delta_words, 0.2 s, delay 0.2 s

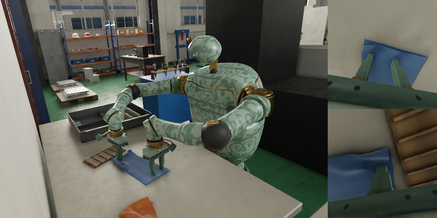R -255 555 936, 0 100 0, -70 0 72, 0. L -64 555 808, 0 100 0, -71 0 -70, 40. Base. Camera 570, -2 32 95, 100 7 0

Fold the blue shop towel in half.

R left 1 up 18 open 45 L up 17 open 5 B500500500
